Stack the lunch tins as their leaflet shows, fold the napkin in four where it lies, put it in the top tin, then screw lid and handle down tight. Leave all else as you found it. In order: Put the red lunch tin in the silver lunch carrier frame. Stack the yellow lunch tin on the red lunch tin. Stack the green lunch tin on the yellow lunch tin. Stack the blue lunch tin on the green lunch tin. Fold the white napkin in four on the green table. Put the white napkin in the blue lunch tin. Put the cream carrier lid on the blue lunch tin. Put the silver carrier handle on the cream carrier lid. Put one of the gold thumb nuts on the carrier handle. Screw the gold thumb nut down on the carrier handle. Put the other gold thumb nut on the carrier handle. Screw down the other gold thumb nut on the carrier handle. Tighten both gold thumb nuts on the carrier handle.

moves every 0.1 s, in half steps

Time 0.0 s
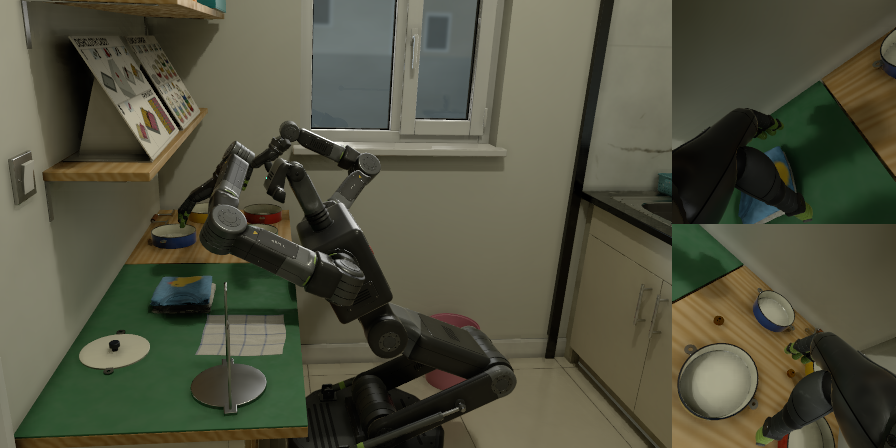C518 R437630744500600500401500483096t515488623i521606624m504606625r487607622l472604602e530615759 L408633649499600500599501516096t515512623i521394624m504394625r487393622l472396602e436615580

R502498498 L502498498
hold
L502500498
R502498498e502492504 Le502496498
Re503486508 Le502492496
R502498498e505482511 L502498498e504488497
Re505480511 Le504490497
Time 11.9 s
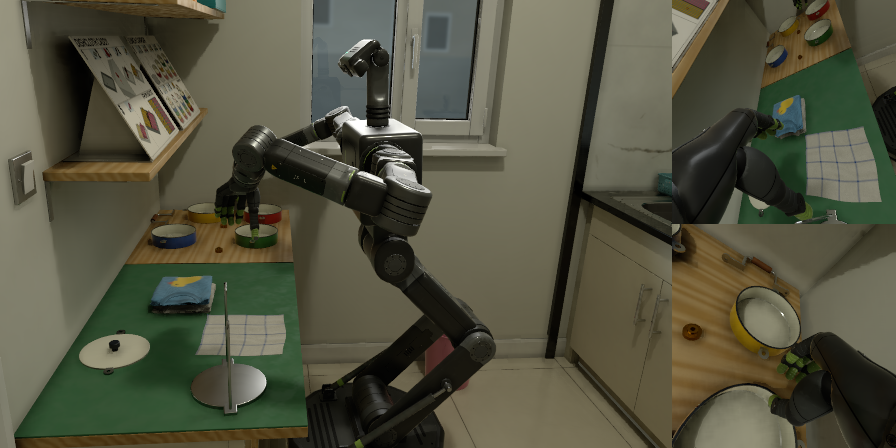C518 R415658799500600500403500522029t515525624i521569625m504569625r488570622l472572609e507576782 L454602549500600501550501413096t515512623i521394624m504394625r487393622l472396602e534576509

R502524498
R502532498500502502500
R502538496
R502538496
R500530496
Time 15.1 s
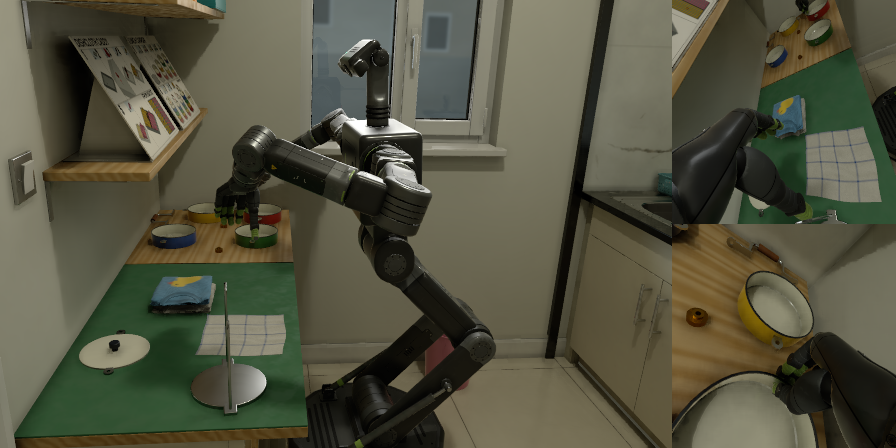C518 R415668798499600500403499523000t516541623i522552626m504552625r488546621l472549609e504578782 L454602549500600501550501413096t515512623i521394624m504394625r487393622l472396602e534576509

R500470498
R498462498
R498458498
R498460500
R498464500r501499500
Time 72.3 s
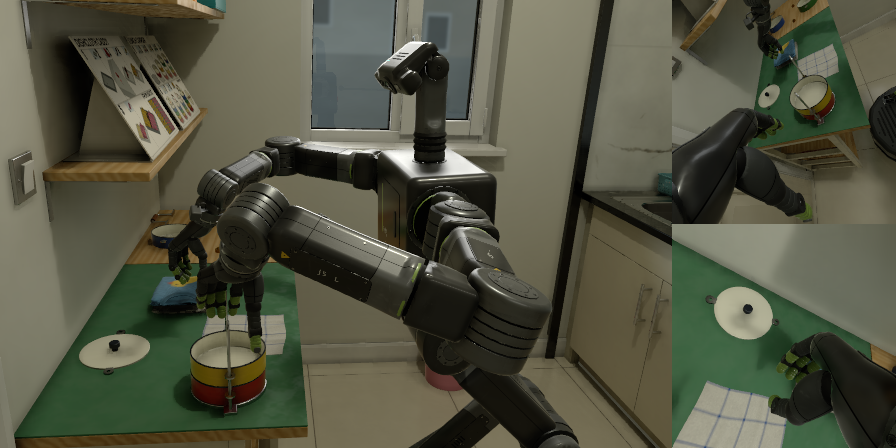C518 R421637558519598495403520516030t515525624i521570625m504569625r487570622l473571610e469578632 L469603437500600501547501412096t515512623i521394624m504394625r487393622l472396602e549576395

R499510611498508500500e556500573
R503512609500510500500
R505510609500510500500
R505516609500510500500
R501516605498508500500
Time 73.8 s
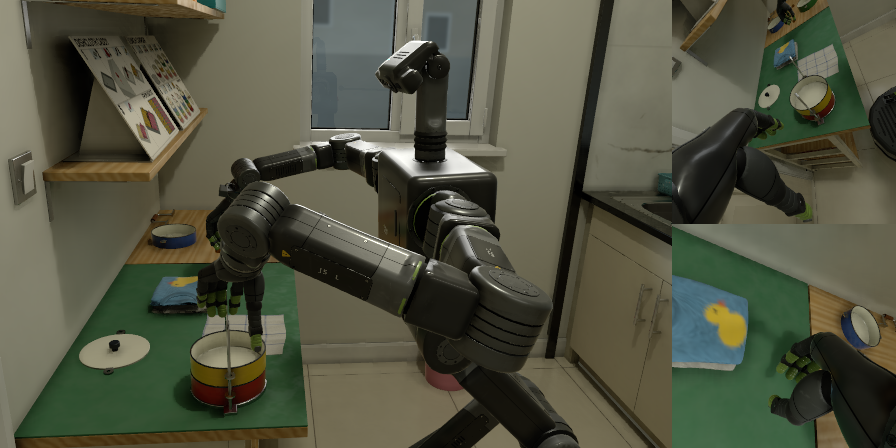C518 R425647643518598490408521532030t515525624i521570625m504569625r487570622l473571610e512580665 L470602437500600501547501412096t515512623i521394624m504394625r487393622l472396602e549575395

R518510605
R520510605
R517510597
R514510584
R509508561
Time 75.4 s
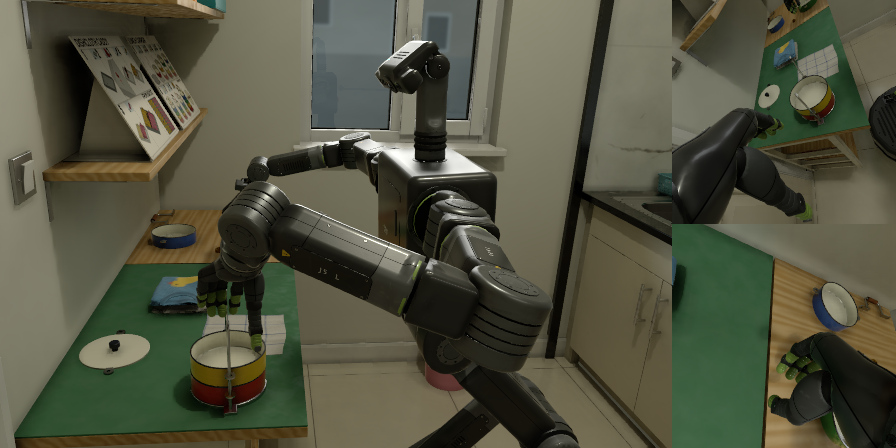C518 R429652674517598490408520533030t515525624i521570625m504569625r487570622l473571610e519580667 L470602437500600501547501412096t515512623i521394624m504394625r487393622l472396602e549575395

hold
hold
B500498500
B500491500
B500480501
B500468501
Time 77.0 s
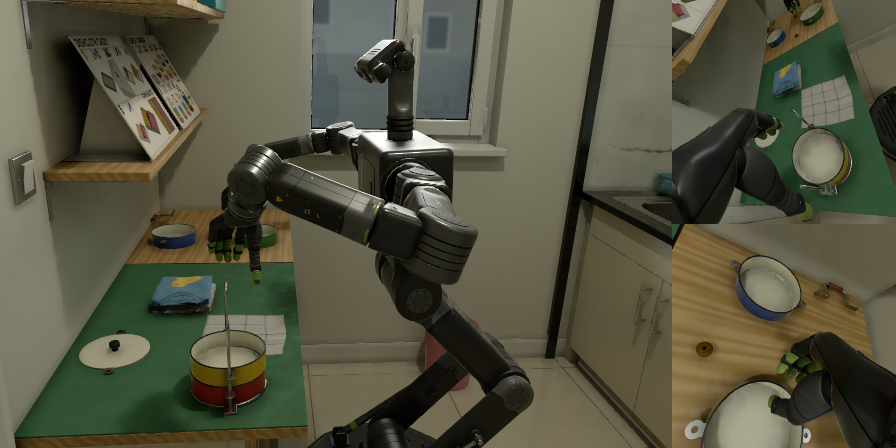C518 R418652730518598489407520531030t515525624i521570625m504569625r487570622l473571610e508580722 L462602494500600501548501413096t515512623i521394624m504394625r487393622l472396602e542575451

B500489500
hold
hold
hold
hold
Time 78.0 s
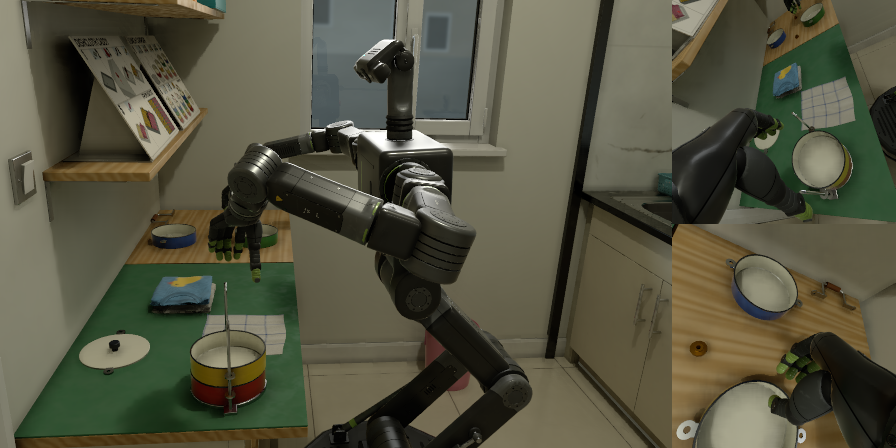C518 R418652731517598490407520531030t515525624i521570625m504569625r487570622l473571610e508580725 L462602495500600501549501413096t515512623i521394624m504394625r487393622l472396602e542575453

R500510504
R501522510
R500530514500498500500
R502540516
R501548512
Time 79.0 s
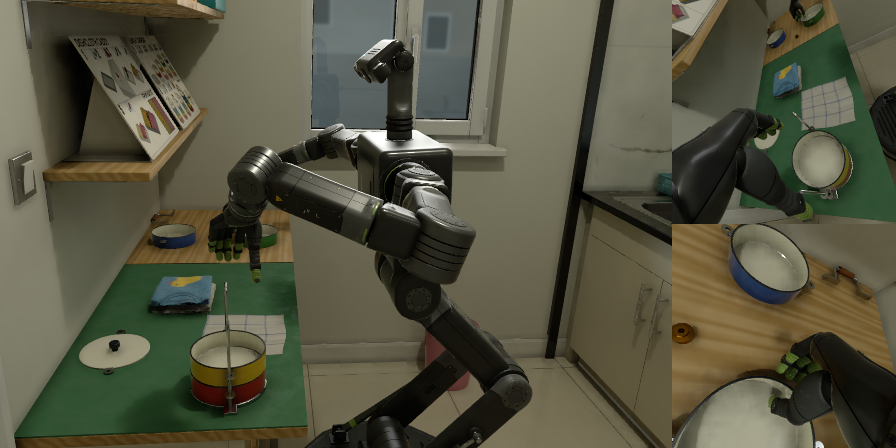C518 R418668735518598490407520531030t515525624i521570625m504569625r487570622l473571610e503584723 L462602495500600501549501413096t515512623i521394624m504394625r487393622l472396602e542575453

hold
hold
hold
Rt500505500i500495500m500495500r500495500l500496499
hold
Rt500505500i500494500m500495500r500494500l500495500
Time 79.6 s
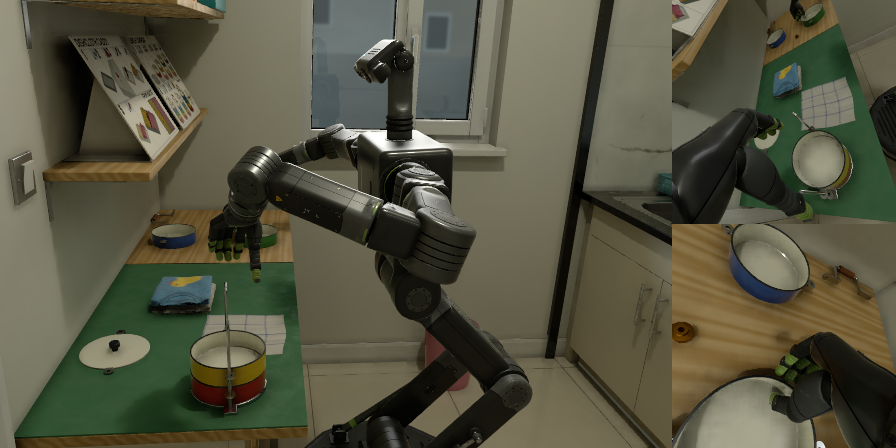C518 R418668735518598490407520531021t515529624i521565626m504565625r487566622l473568609e503584723 L462602495500600501549501413096t515512623i521394624m504394625r487393622l472396602e542575453

Rt500505500i500494500m500495500r500494500l500496500
Ri500494500m500495500r500494500l500496500
Rt500504500i500494500m500495500r500494500l500495500
Rt500505500i500494500m500495500r500494500l500496500
Rt500505500i500494500m500495500r500494500l500496500
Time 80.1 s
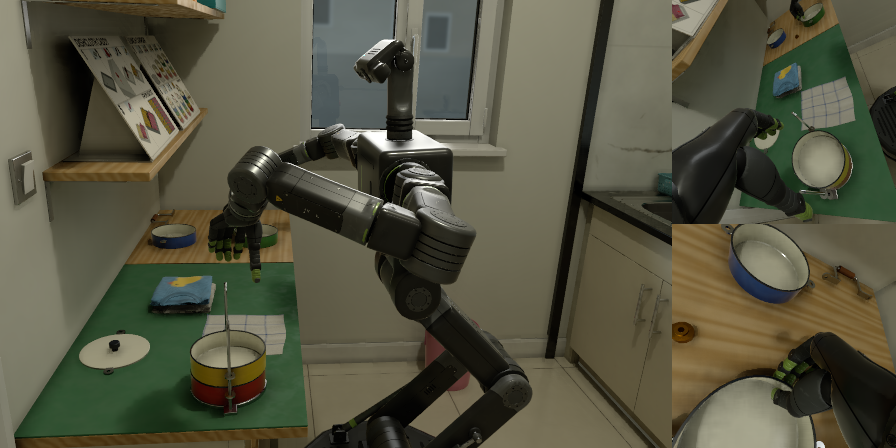C518 R418668735518598490407520531008t515535625i521557626m504558625r487557622l473561609e503584723 L462602495500600501549501413096t515512623i521394624m504394625r487393622l472396602e542575453

Rt500505500i500494500m500495500r500494500l500495500
Rt500505500i500495500m500494500
Ri499498499m500499500l500495500
Rt502516494i499490496m501496498r500495500l500492500
Rt504532484i498482492m501492495
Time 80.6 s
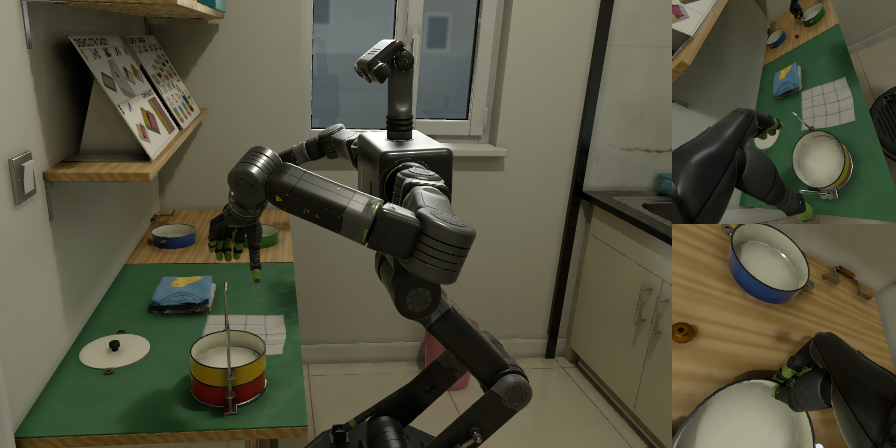C518 R418668735518598490407520531000t515539625i521551626m504553625r487549622l472552609e503584723 L462602495500600501549501413096t515512623i521394624m504394625r487393622l472396602e542575453

Rt507542473i498477487m501488493
Ri498478488m501490494
Rt507542474i498476487m501488494r502493496
R498492500t507541475i498474486
R498486500
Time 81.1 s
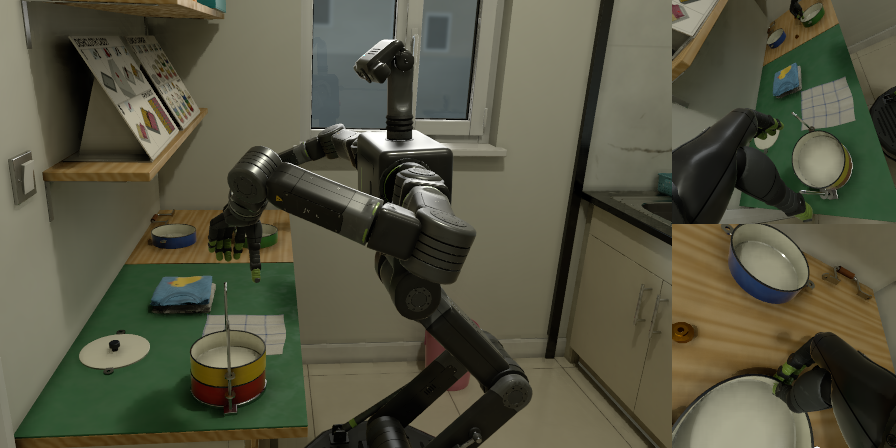C518 R418668735517598490407520531000t516541624i521552626m506553625r488545621l472549609e503584723 L462602495500600501549501413096t515512623i521394624m504394625r487393622l472396602e542575453

R498474498t506541475r501497498
R498462496
R497454494r500499500
R495452487
R496458481
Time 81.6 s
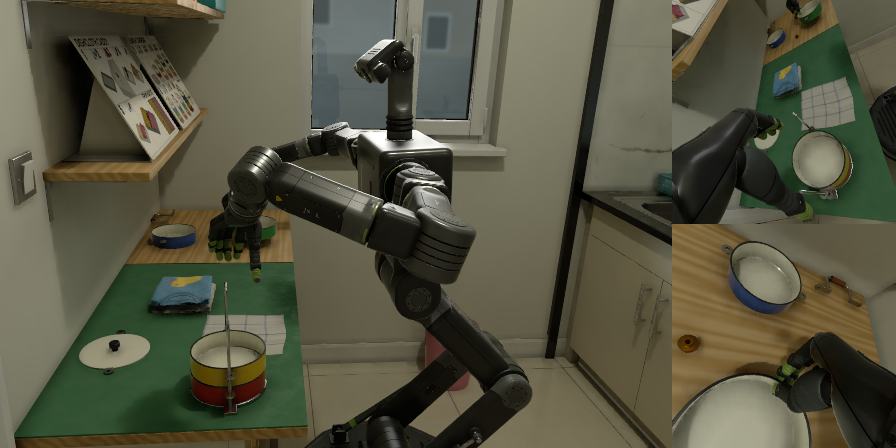C518 R417658733517598490407519531000t516541624i521552626m506553625r488545621l472549609e505582724 L462602495500600501549501413096t515512623i521394624m504394625r487393622l472396602e542575453

R499460478
R499462472
R500460466
R498462466
R496464467
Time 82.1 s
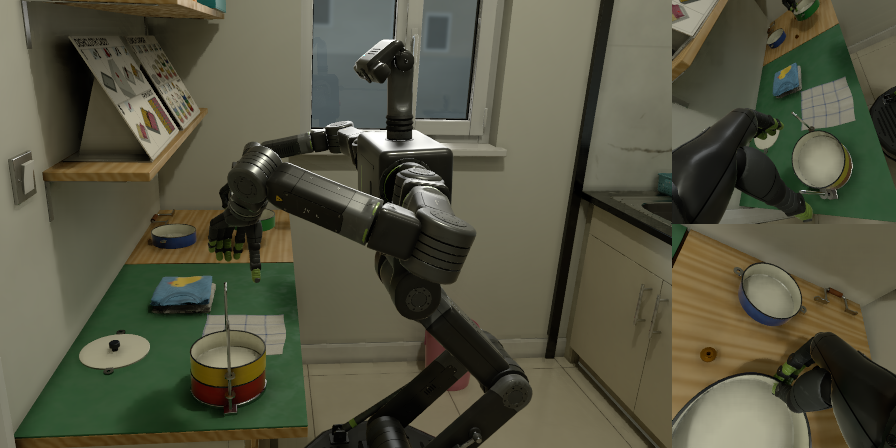C518 R417649726517598490407519531000t516541624i521552626m506553625r488545621l472549609e508580725 L462602495500600501549501413096t515512623i521394624m504394625r487393622l472396602e542575453

R496468467m499487493
R498470469
R499476476500498498500
R500484486m496486492
R499490492
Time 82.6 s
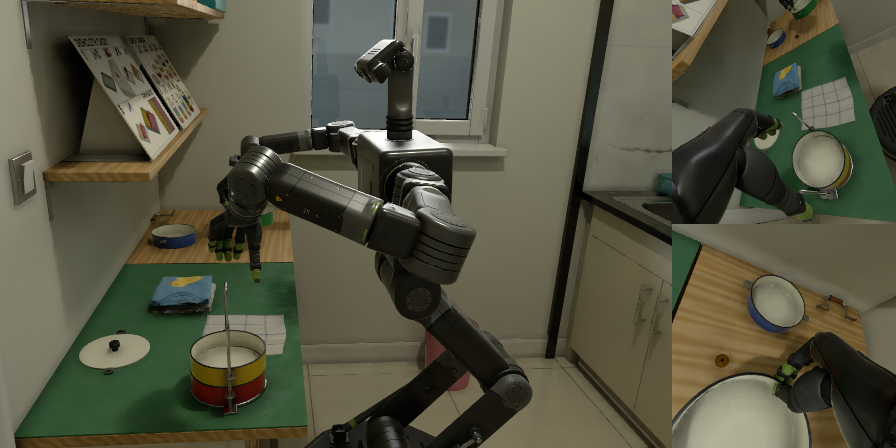C518 R416644720518598491407520530000t515540624i521552626m506552625r488545621l472549609e508580725 L462602495500600501549501413096t515512623i521394624m504394625r487393622l472396602e542575453

hold
Rm500488494
hold
hold
B500503500
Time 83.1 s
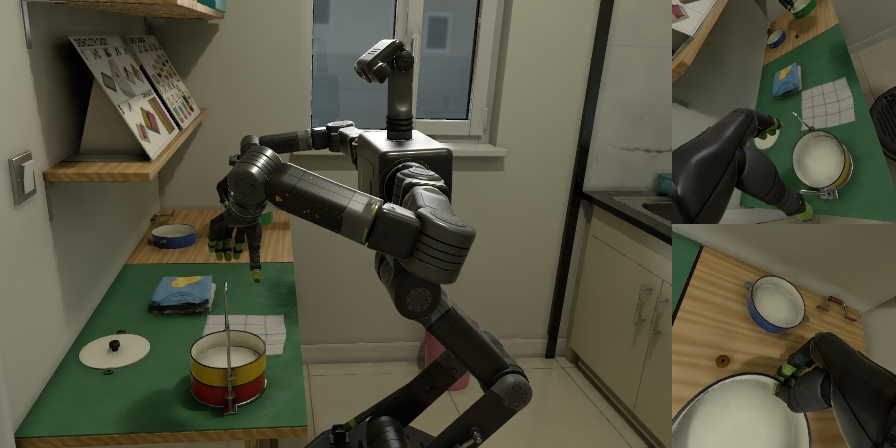C518 R416644720518598490407520530000t516541624i521552626m505552625r488545621l472549609e508580725 L462602495500600501549501413096t515512623i521394624m504394625r487393622l472396602e542575453

B500512500
B500525499
B500538499
B500548499
B500556499
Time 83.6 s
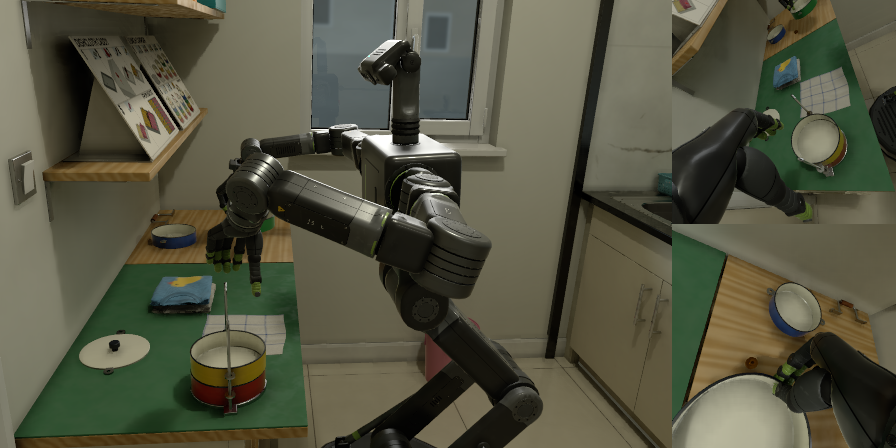C518 R419643703518598490407520530000t516541624i521552626m505552625r488545621l472549609e510580710 L464603477500600501548501412096t515512623i521394624m504394625r487393622l472396602e544576439

B500561498
B500563498
B500560498
B500555498
B500548499
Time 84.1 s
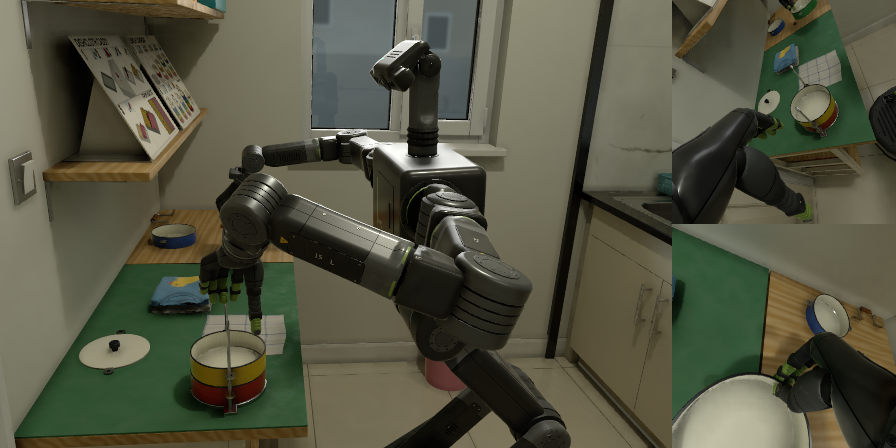C518 R425643672518598490407520531000t516541624i521552626m505552625r488545621l472549609e516580679 L468603446500600501548501412096t515512623i521394624m504394625r487393622l472396602e547575407

B500537499
B500525499
B500512499
hold
Ri497473486r500499500
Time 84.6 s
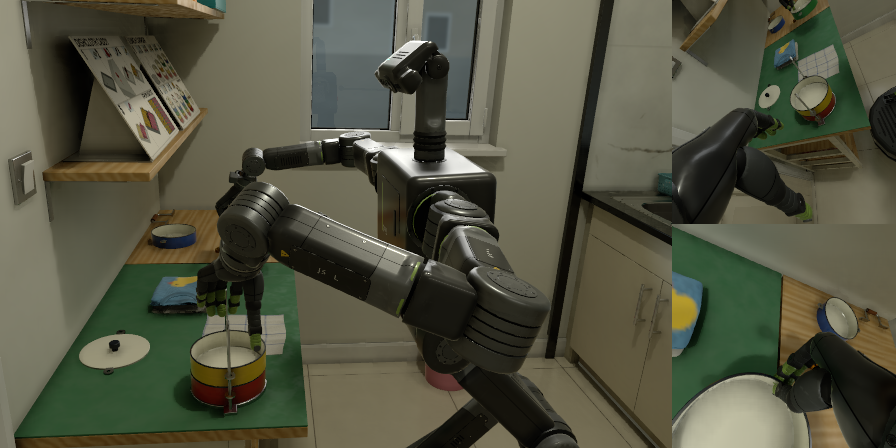C518 R426643664518598490407520531000t516541624i521552626m505552625r488545621l472549609e518580668 L469603438500600501548501412096t515512623i521394624m504394625r487393622l472396602e548575396

R500500502
hold
hold
hold
hold
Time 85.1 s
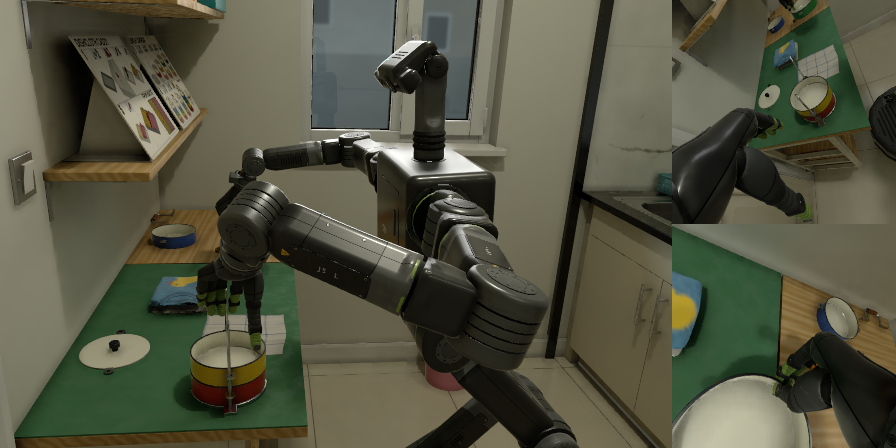C518 R426644664518598490407520531000t516540624i522552626m505552625r488546622l472549609e518580668 L469603438500600501548501412096t515512623i521394624m504394625r487393622l472396602e549575396

hold
R499494490500498500500
R501488474500496500500
R502482452500492500500
R502480434498490500500
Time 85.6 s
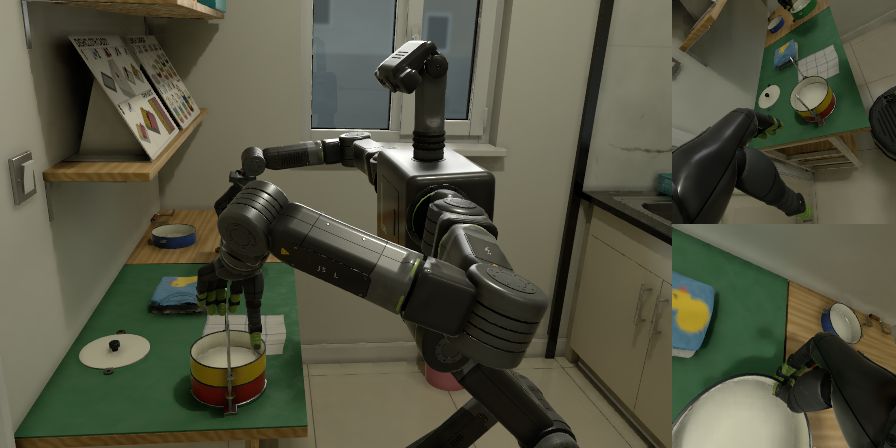C518 R427642658517598491406519527000t516540624i522552626m505552625r488546622l472549609e518579668 L469602438500600501548501412096t515512623i521394624m504394625r487393622l472396602e549575396

R502478418498486500500
R501474407498486500500
R503470406498486500500
R507466406498486500500
R510470404498486500500
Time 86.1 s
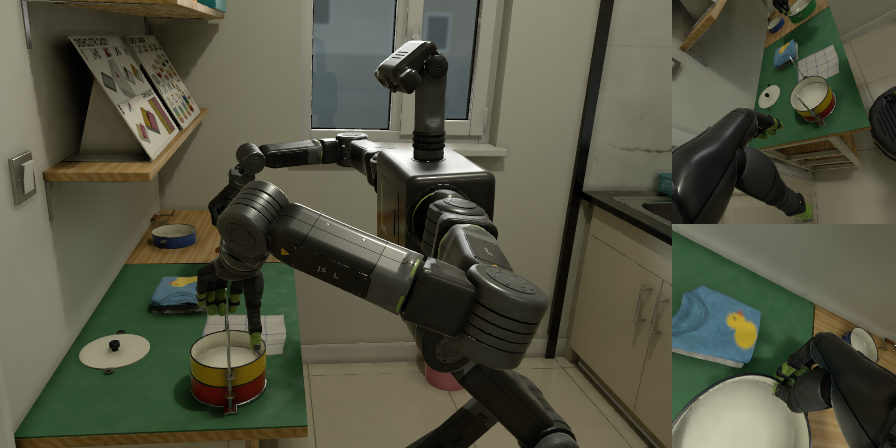C518 R428635635518598492403519515000t516540624i522552626m505552625r488546622l472549609e515580667 L469602438500600501548501412096t515512623i521394624m504394625r487393622l472396602e549575396

R512476405498488500500
R511478407498490500500
R513476409498492498500
R513472409500492498500
R515470409500494500500e458494483
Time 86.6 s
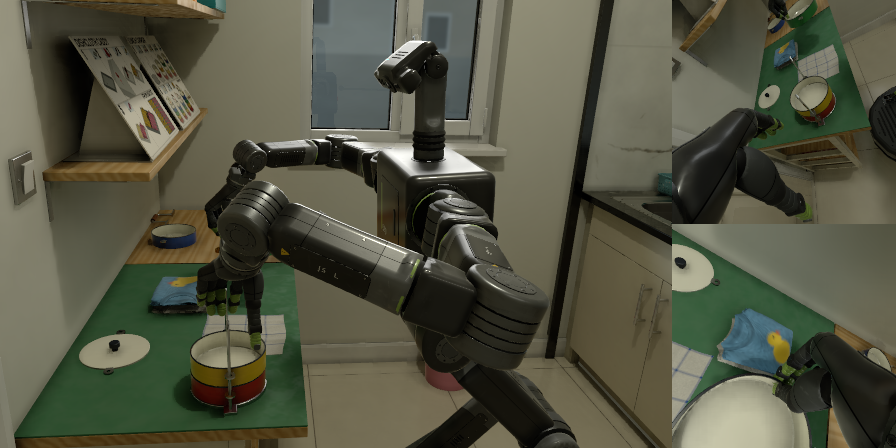C518 R430630613518598493402519508000t516540624i522552626m505552625r488546622l472549609e507581664 L469602438500600501547501412096t515512623i521394624m504394625r487393622l472396602e549575396

R519472410498496500500
R521474412498496500500
R525480412
R527482413
R527480411
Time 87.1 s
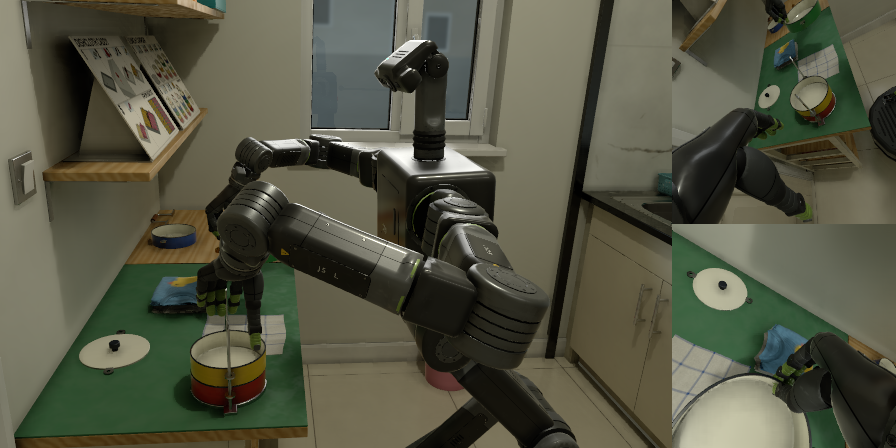C518 R437624588518598493402518505000t516541624i522552626m505552625r488546622l472549609e495580658 L469603438500600501548501412096t515512623i521394624m504394625r487393622l472396602e549575396

R527478411e437490456
R529480409
R529484411
R531482413
R533484413
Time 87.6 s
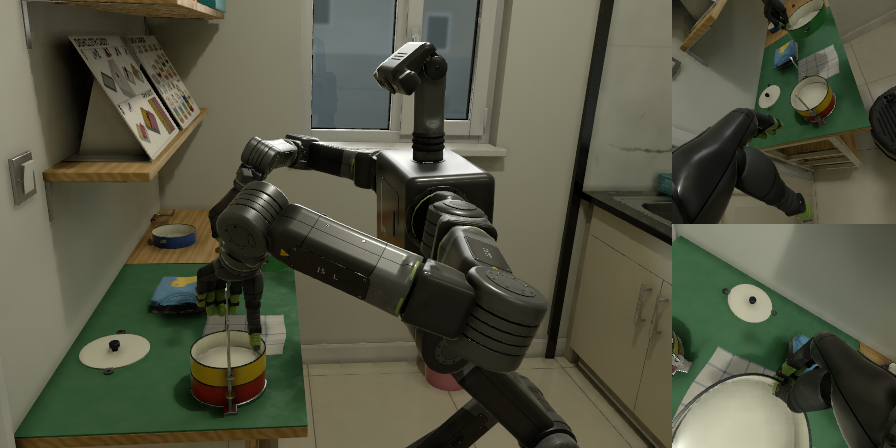C518 R444619565518598493402518505000t516541624i522552626m505552625r488546622l472549609e478578645 L469602438500600501548501412096t515512623i521394624m504394625r487393622l472396602e548576396

R537486414
R537490414500500498500
R537490414e448484415
R535490414
R532490417
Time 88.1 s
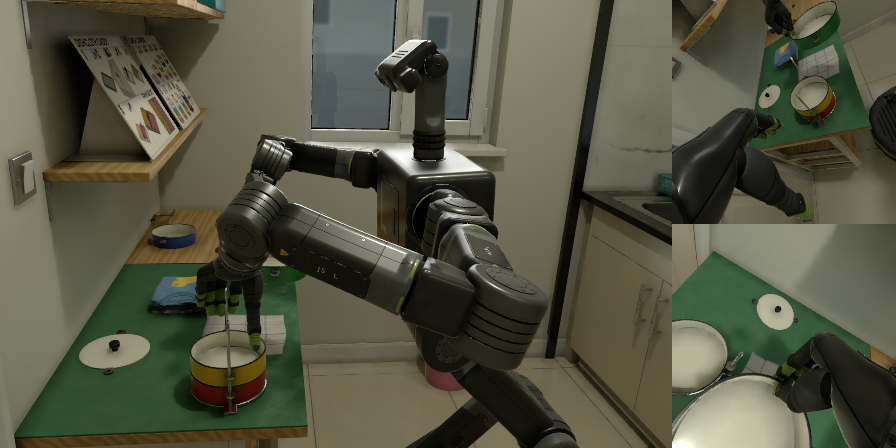C518 R453617542518598493402518505000t516541624i522552626m505552625r488546622l472549609e464575625 L469603438500600501547501412096t515512623i521394624m504394625r487393622l472396602e549575396

R529494427
R523494446e479484439
R516494468
hold
R504496498
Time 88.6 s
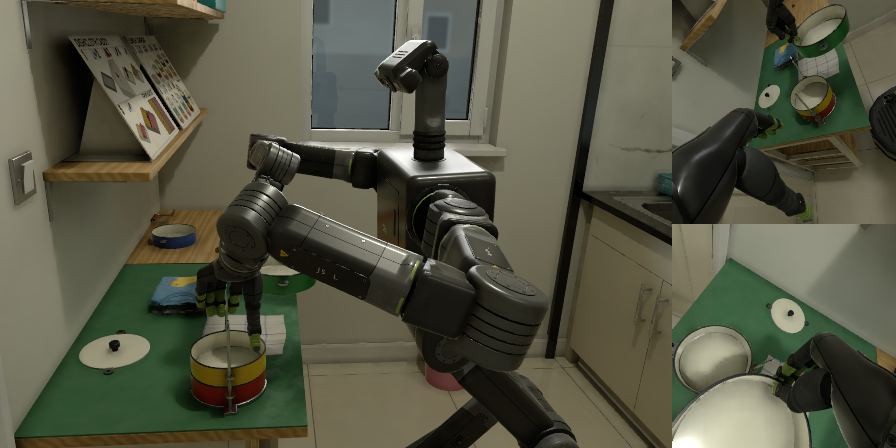C518 R457616531518598493402518505000t516541624i522552626m505552625r488546622l472549609e459573611 L469603438500600501548501412096t515512623i521394624m504394625r487393622l472396602e549575396

hold
R502498502
hold
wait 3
R501498506e502492502
hold
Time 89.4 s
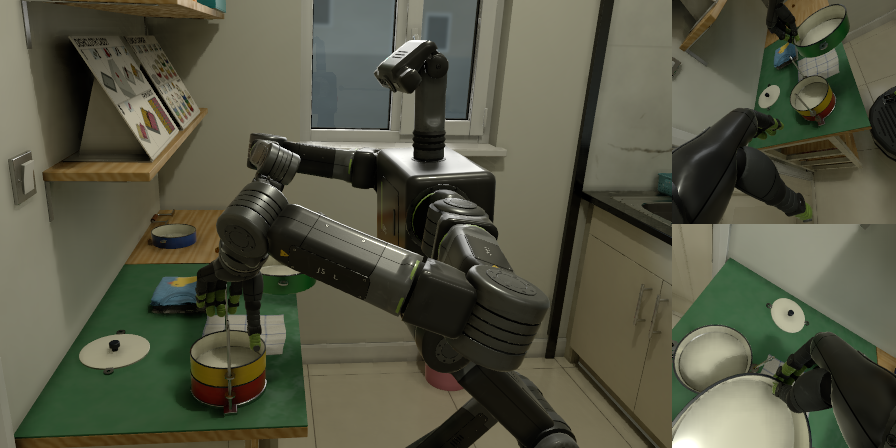C518 R457617532518598493402519505000t516541624i522552626m505552625r488546622l472549609e459573612 L469603438500600501548501412096t515512623i521394624m504394625r487393622l472396602e549575396

hold
hold
R498498496
R495498489
R492500479500498500500
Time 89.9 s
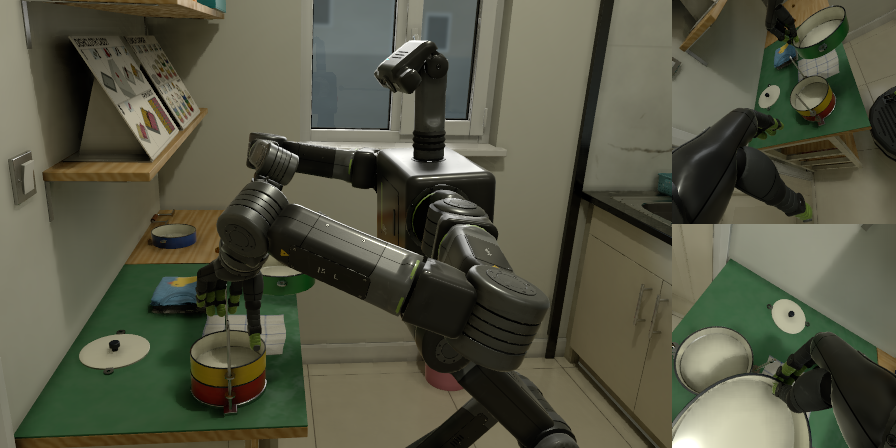C518 R456617530518598493402519505000t516541624i522552626m505552625r488546622l472549609e459572611 L469603438500600501548501412096t515512623i521394624m504394625r487393622l472396602e549575396

R492500469500496498500
R489500460
R483500458498496498500
R481502457
R479504459498496500500
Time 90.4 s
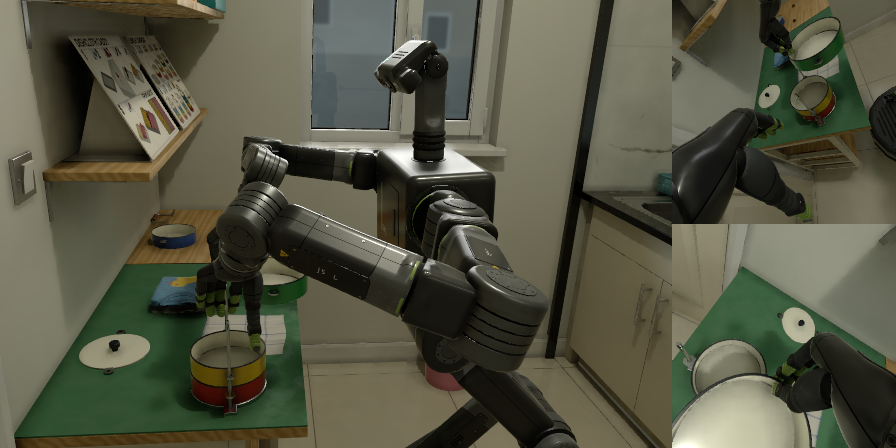C518 R452618519520598494402520502000t516541624i522552626m505552625r488546622l472549609e457573602 L469603438500600501548501412096t515512623i521394624m504394625r487393622l472396602e549575396

R472506462
R466506468
R461508473
R456510479500498500500
R455512487
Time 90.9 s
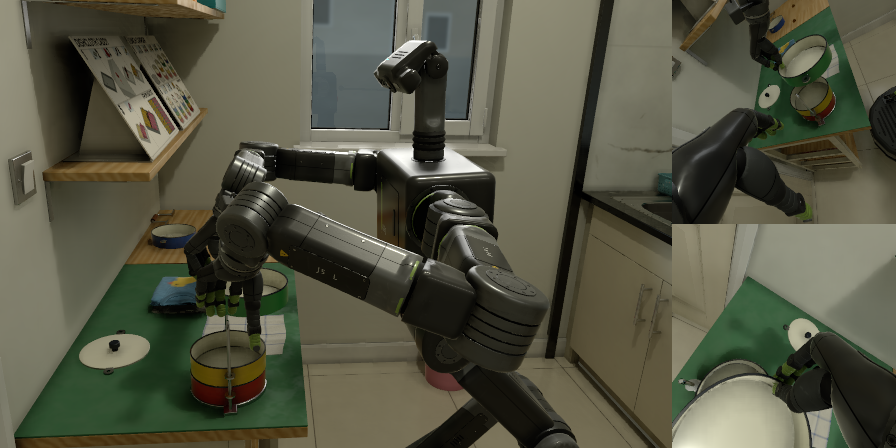C518 R442620511520598494402520500000t516541624i522552626m505552625r488546622l472549609e456575594 L469603438500600501548501412096t515512623i521394624m504394625r487393622l472396602e549575396

R453512490e499502488
R454510494
R460508497
R474506499
R484502500
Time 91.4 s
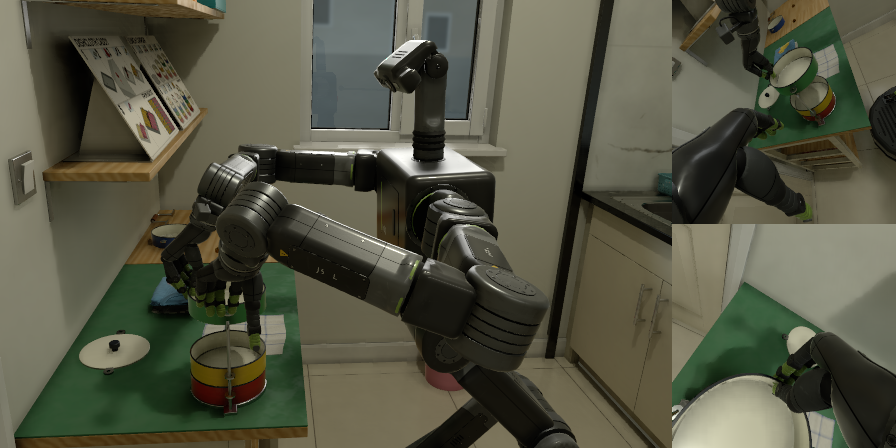C518 R432623510520598494402520500000t516541624i522552626m505552625r488546622l472549609e456576592 L469603438500600501547501412096t515512623i521394624m504394625r487393622l472396602e549575396

R494500499
Rt505541475i496474486m500489494r500499499
hold
R502496504
hold
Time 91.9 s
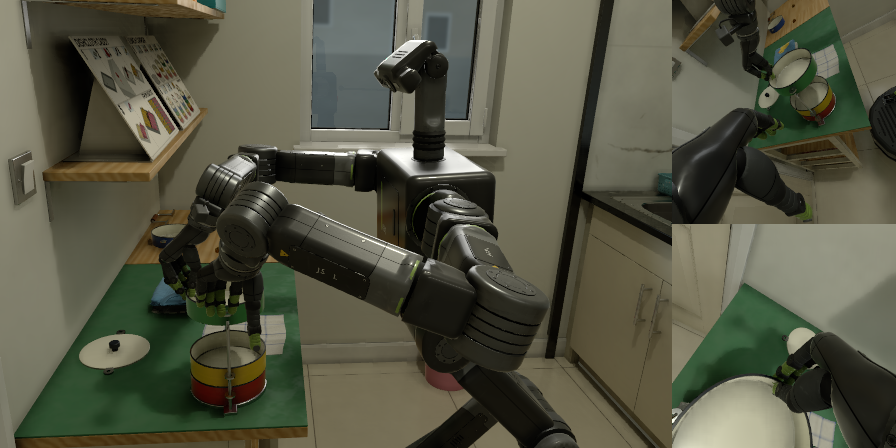C518 R431624510520598494402520500000t516541624i522552626m505552625r488546621l472549609e456576592 L469603438500600501548501412096t515512623i521394624m504394625r487393622l472396602e549575396

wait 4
R504496500
hold
hold
hold
R502500502500502500500
R504502500
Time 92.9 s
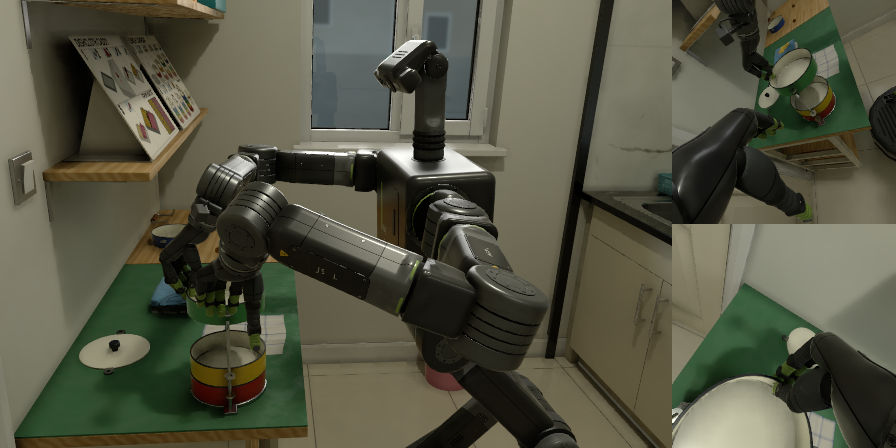C518 R431624509519598494402519500000t516541624i522552626m505552625r488546621l472549609e456576592 L469603438500600501548501412096t515512623i521394624m504394625r487393622l472396602e549575396

R506504499500502502500
R504504498500502502500
R504504500
hold
hold
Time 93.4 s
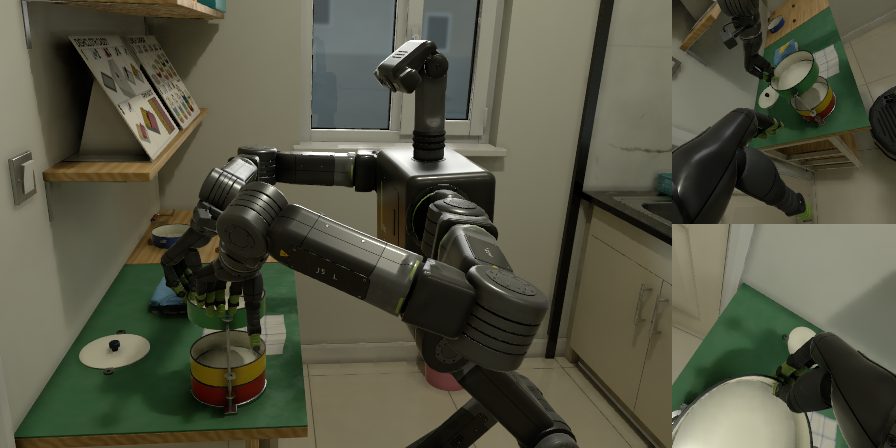C518 R432625509518598494402518502000t516541624i522552626m505552625r488546621l472549609e456577591 L469603438500600501548501412096t515512623i521394624m504394625r487393622l472396602e549575396

R502496502
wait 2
R502498502500502500500
R502498500
R502500500498502500500
R504502500
R504504502
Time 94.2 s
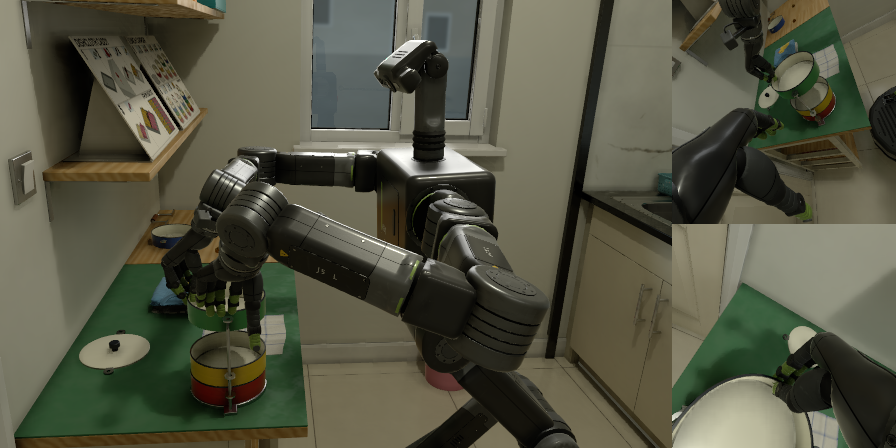C518 R432626508518598493402518503000t516541624i522552626m505552625r487546621l472549609e456577591 L469603438500600501548501412096t515512623i521394624m504394625r487393622l472396602e549575396

R502504502
R502504502
R502504500
R502504500
R502504502
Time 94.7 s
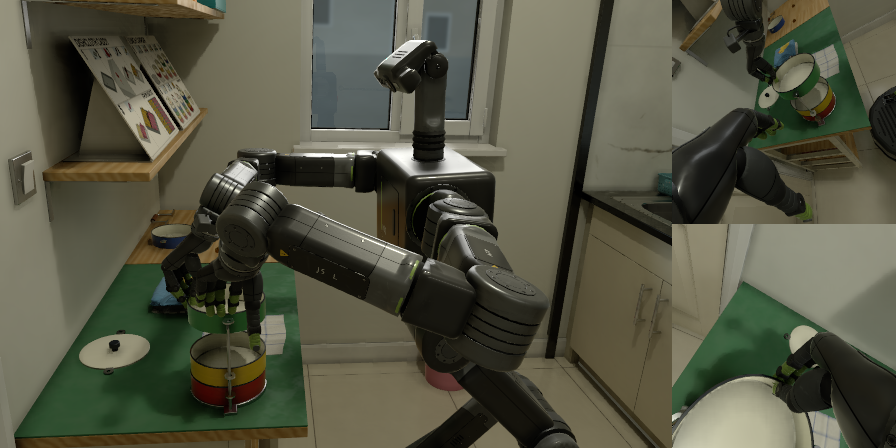C518 R432628508518598493402518503000t515541624i522552626m505552625r487547622l472549609e456578590 L469603438500600501547501412096t515512623i521394624m504394625r487393622l472396602e549575396

R504504502
R502502504
hold
hold
hold
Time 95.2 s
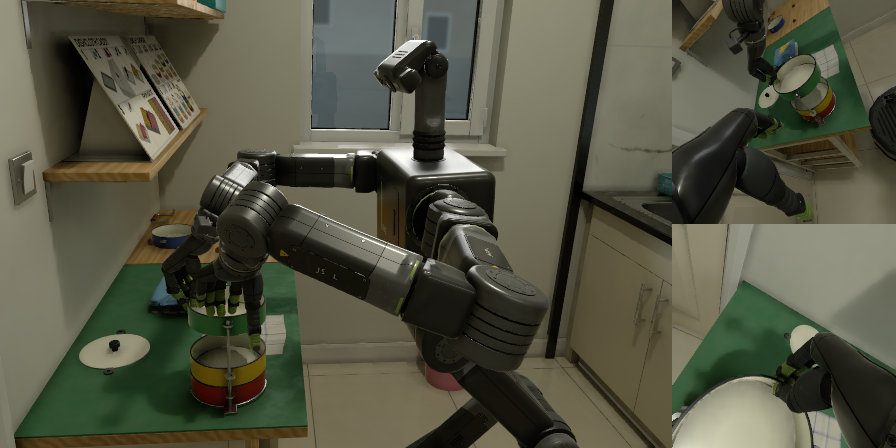C518 R432629508518598493402518503000t516541624i522552626m505552625r487547622l472549609e456579591 L469603438500600501548501412096t515512623i521394624m504394625r487393622l472396602e549575396

R502498502500500500500
hold
hold
R502496502
R502498502
R502504502500500500500
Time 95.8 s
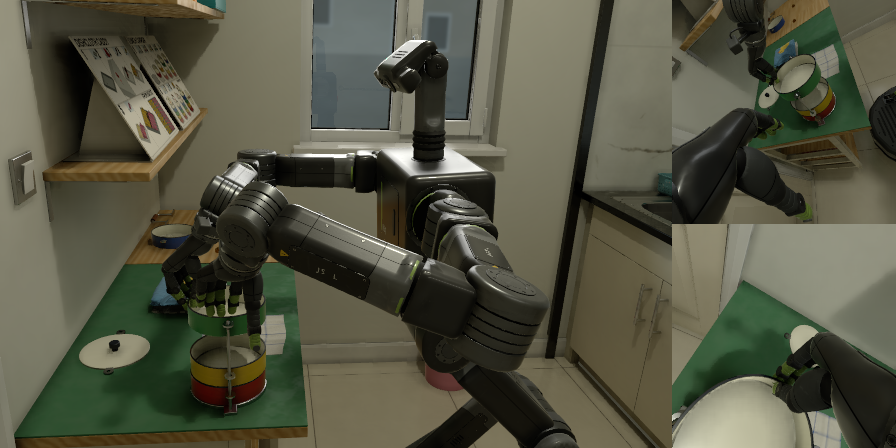C518 R432629508517598493402518503000t516541624i522552626m505552625r487547622l472549609e456579591 L469603438500600501548501412096t515512623i521394624m504394625r487393622l472396602e549575396

R502512502
R502518502
R502522502500500500500
R502526502e500508498
R502528502
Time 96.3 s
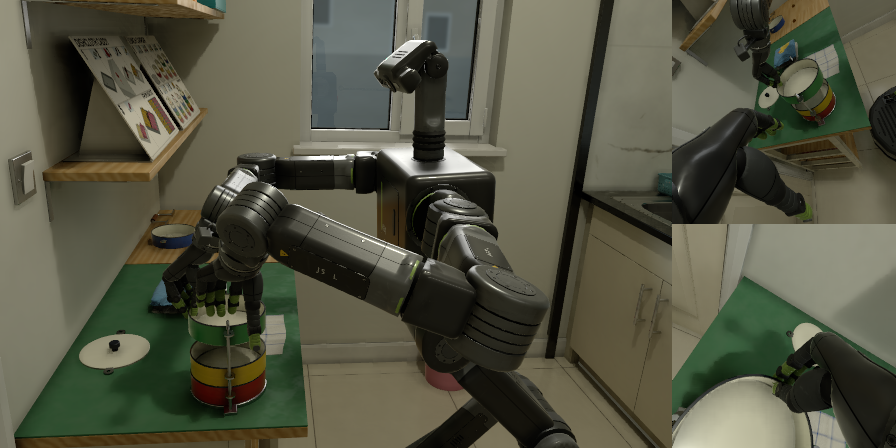C518 R432635508517598493402517503000t516541624i522552626m505552625r487547622l472549609e456582591 L469603438500600501548501412096t515512623i521394624m504394625r487393622l472396602e549575396

R502528502
R502528504
R502524504
R502516502
R502508502
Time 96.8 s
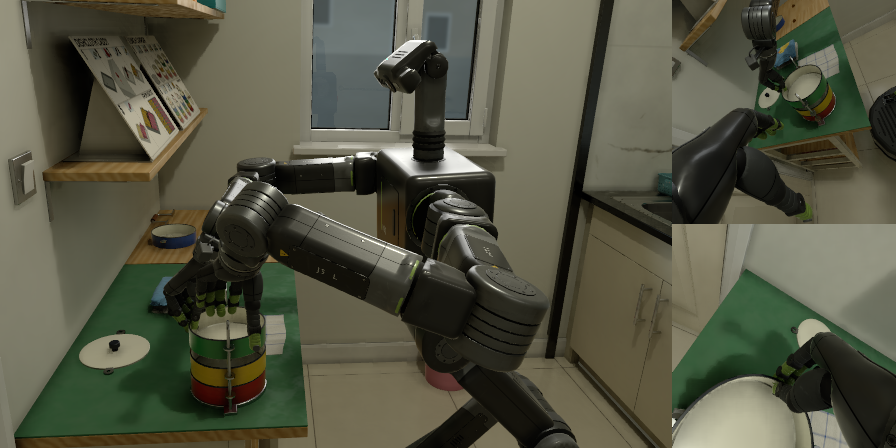C518 R432641509517598493402517503000t516541624i522552626m505552625r487547622l472549609e456585591 L469603438500600501547501412096t515512623i521394624m504394625r487393622l472396602e549575396

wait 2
R502496502500500500500
hold
R502498502
R502502502
R502506502
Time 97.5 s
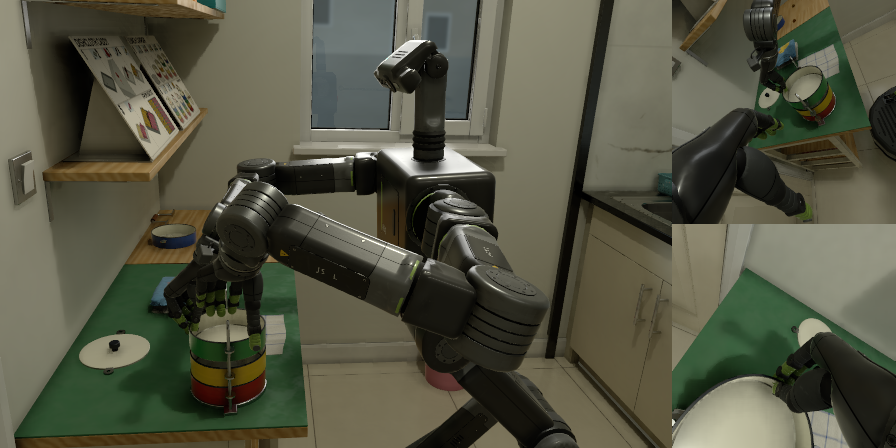C518 R432642509517598494401517503000t516541624i522552626m505552625r487547622l472549609e456586591 L469603438500600501548501412096t515512623i521394624m504394625r487393622l472396602e549575396

R502506500
R502504500
R502504500
R502506502
R502506502
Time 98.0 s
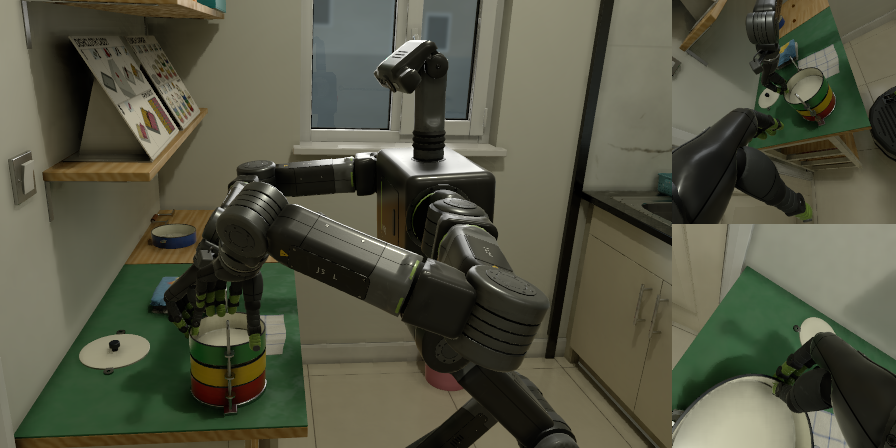C518 R432645508517598494401517503000t515541624i522552626m505552625r487547622l472549609e456587590 L469603438500600501548501412096t515512623i521394624m504394625r487393622l472396602e549575396

R502506502
R502506502
R502496502
hold
hold
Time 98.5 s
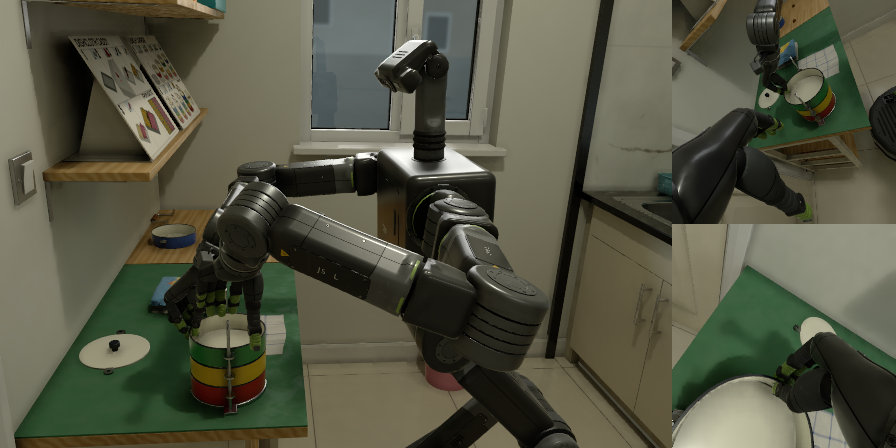C518 R432645508517598494402517503000t516541624i522552626m505552625r487546622l472549609e456587590 L469603438500600501548501412096t515512623i521394624m504394625r487393622l472396602e549575396

R502498502
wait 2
Rt503534482i496479489m500492496
Rt501514495i499492497m500497499r500499500
Rt500499500i500501500m500501500r500501500
R502498502t500499500l500502500
Rt500499500i499502500m500502500r500502500l500503500
